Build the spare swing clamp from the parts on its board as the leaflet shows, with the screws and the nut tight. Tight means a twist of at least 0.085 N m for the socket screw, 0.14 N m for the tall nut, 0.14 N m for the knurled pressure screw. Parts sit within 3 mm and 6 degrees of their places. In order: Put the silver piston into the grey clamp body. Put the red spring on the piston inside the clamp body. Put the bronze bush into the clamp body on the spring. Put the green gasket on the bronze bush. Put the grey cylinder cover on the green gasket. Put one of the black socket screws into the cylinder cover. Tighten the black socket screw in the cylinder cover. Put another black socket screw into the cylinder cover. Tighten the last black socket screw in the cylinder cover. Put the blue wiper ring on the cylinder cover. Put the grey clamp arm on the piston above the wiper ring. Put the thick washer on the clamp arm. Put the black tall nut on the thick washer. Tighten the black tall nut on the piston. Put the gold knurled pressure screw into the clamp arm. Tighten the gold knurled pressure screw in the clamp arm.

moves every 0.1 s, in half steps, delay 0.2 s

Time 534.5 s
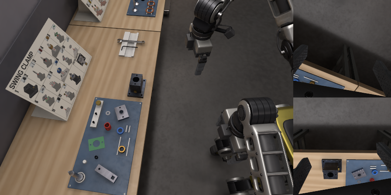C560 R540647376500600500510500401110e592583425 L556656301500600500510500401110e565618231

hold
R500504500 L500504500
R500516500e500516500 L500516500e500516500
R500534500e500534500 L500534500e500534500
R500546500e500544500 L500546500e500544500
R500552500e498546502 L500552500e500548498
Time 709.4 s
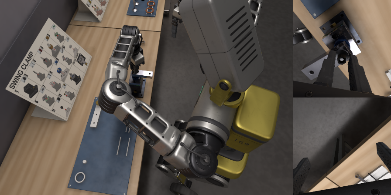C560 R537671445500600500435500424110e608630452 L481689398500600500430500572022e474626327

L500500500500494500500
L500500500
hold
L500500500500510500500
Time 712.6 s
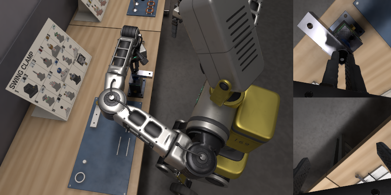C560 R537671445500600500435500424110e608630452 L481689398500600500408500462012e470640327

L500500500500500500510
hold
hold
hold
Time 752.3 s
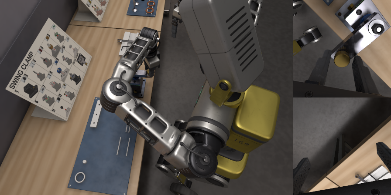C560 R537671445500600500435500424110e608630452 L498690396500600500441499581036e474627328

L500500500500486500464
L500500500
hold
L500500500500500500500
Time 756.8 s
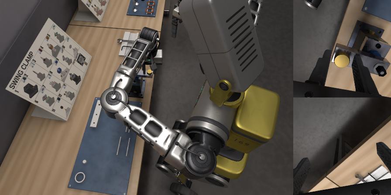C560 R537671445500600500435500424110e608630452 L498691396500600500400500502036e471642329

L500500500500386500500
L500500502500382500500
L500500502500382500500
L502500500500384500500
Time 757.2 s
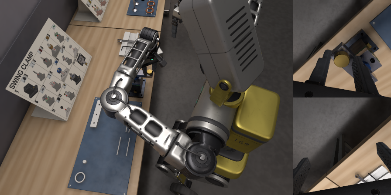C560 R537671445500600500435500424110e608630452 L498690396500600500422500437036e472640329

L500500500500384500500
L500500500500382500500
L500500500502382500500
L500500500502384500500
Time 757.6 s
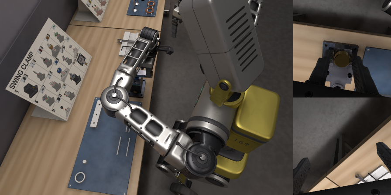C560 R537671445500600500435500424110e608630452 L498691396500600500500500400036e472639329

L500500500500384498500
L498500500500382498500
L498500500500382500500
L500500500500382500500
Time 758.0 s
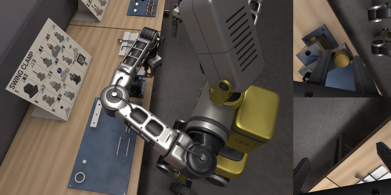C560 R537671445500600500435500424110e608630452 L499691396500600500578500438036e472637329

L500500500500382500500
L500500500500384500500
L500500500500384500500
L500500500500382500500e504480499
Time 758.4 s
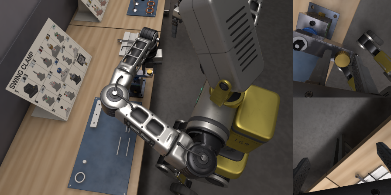C560 R537671445500600500435500424110e608630452 L498691396500600500597500523036e472635329

L500500500500382500500
L500500500500382500500
L500500498500382498500
L500500500500384498500
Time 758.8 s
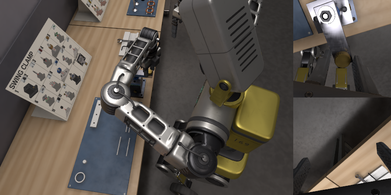C560 R537671445500600500435500424110e608630452 L498691396500600500543500590036e473631329

L500500500500384500500
L500500500500388500500
L500498498500414500500
L500500498498442500500
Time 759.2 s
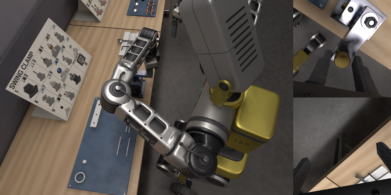C560 R537671445500600500435500424110e608630452 L498691396500600500457499590036e474628328

L502500500500468500500
L500500502500488500464
L498500500500496500500
hold
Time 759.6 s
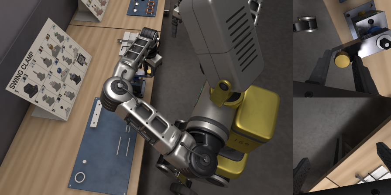C560 R537671445500600500435500424110e608630452 L498691396500600500426500567035e475626328

hold
L500500500500510500500
L500500500500550500500
L500500500500594500500
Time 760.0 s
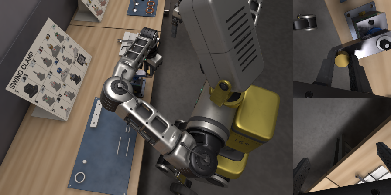C560 R537671445500600500435500424110e608630452 L498690396500600500426500567024e474627328

L500500500500614500500
L500500500500616500500
L500500500500616500500
L500500500500618500500
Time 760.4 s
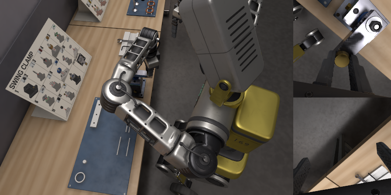C560 R537671445500600500435500424110e608630452 L498691396500600500487500599023e473630328

L500500502500618500500
L500500502500618500500
L500500502500618500500
L500500500502618500500
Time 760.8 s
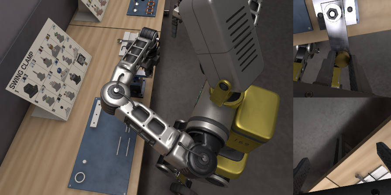C560 R537671445500600500435500424110e608630452 L498691396500600500569500572023e473634329

L500500500502616500500
L500500500500616500500
L500500502500618500500
L500500502502618500500
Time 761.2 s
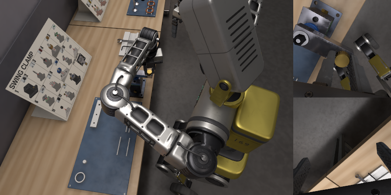C560 R537671445500600500435500424110e608630452 L498691396500600500600500491023e472636329

L500500500502618500500
L500500500500618500500
L500500500500616502500
L500500500502616502500
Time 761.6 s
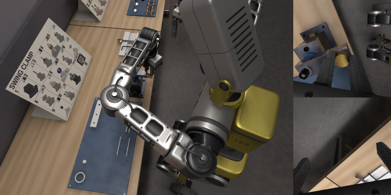C560 R537671445500600500435500424110e608630452 L499691396500600500555500416023e472639329

L500500500500618500500
L500500500500618500500
L500500500500618500500
L500500500500618500500
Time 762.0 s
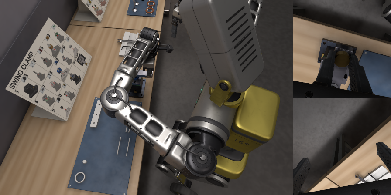C560 R537671445500600500435500424110e608630452 L499691396500600500469500405023e472640329

L500500500500618500500
L498500500500612500500
L498500500500590500500
L500500500500562500500
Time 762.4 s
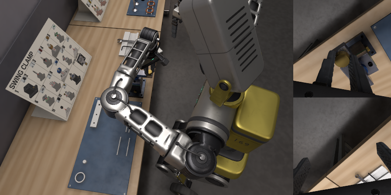C560 R537671445500600500435500424110e608630452 L499691396500600500407500464023e472641329

L500500500500532500500
hold
hold
L500500500500500500513
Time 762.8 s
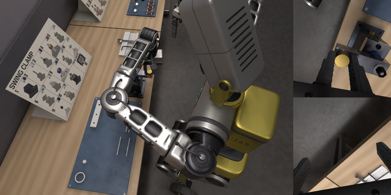C560 R537671445500600500435500424110e608630452 L498691396500600500400500503023e471642329

hold
hold
hold
L500500500500492500500
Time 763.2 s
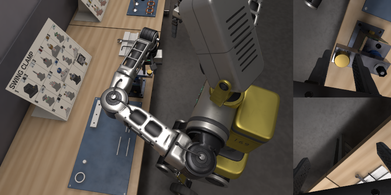C560 R537671445500600500435500424110e608630452 L498691396500600500400500503036e471642329

L500500500500450500500
L500500500500406500500
L500500500500386500500
L500500500500382500500
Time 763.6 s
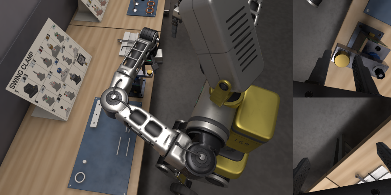C560 R537671445500600500435500424110e608630452 L498691396500600500403500477036e472641329

L500500502500382500500
L500500502500384500500
L502500500500384500500
L500500500500382500500
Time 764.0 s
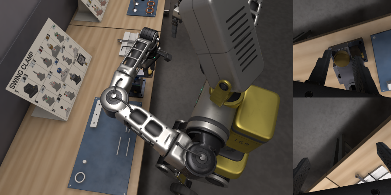C560 R537671445500600500435500424110e608630452 L498691396500600500457500410036e472640330

L500500500502382500500
L500500500502382500500
L500500500500384500500
L498500500500384498500
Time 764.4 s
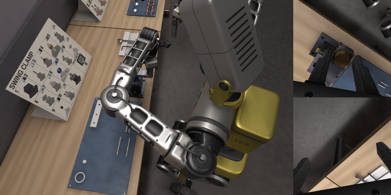C560 R537671445500600500435500424110e608630452 L499691396500600500544500410036e472638329

L500500500500382498500
L500500500500382500500
L500500500500382500500
L498500500500382500500
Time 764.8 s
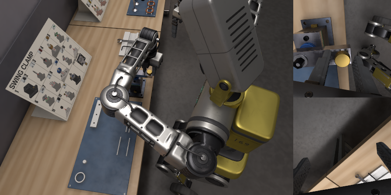C560 R537671445500600500435500424110e608630452 L498691396500600500598500478036e472637329

L498500500500384500500
L500500500500384500500
L500500498500382500500
L500500498500382500500
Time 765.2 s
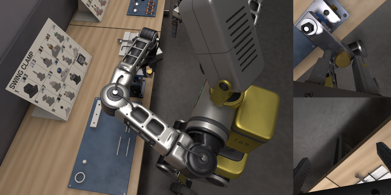C560 R537671445500600500435500424110e608630452 L498691396500600500578500562036e472634329

L500500500500384500500
L500500500500384498500e506478501
L500500500500382498500
L500500500500386500500
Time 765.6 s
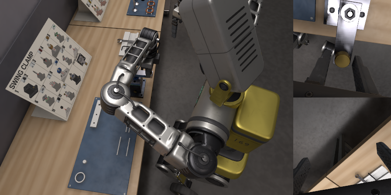C560 R537671445500600500435500424110e608630452 L498691396500600500500500600036e473630328

L502500500500414500500
L500500500500444500500
L500500500500470500500
L500500500500486500464
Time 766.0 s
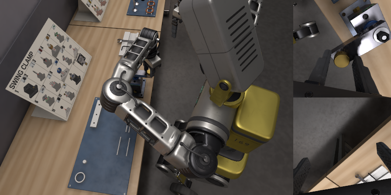C560 R537671445500600500435500424110e608630452 L498691396500600500433499574036e474627328

hold
hold
hold
L500500500500508500500
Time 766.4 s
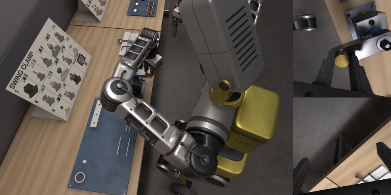C560 R537671445500600500435500424110e608630452 L498691396500600500425500567024e474627328

L500500500500546500500
L500500500500586500500
L500500500500604500500
L500500500500608500500
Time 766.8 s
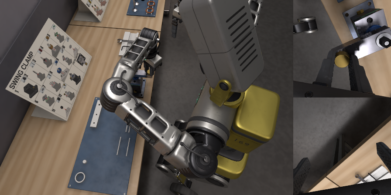C560 R537671445500600500435500424110e608630452 L498691396500600500444500583024e474629328

L500500500500608500500
L500500500500608500500
L500500500500608500500
L500500500500606502500
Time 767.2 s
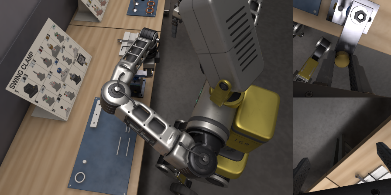C560 R537671445500600500435500424110e608630452 L498691396500600500522500598024e473632329

L500500500500606502500
L500500502500608500500
L500500502500608500500
L500500500502608500500
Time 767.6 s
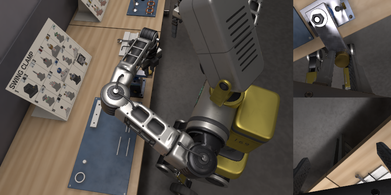C560 R537671445500600500435500424110e608630452 L498691396500600500586500551024e472635329

L500500500502608500500
L500500502500608500500
L500500502500608500500
L500500502502610500500
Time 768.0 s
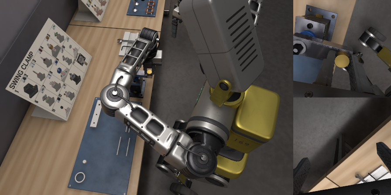C560 R537671445500600500435500424110e608630452 L498691396500600500596500471024e472637329

L500500500502610500500
L498500500502610502500
L498500500500610502500
L498500502500602500500
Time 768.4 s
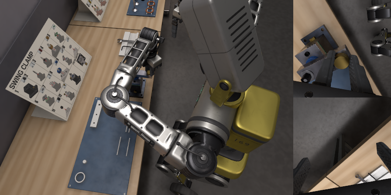C560 R537671445500600500435500424110e608630452 L499691396500600500545500411024e472639329

L497500504502566500500
hold
L499500504502502500500
L499500504502494500500
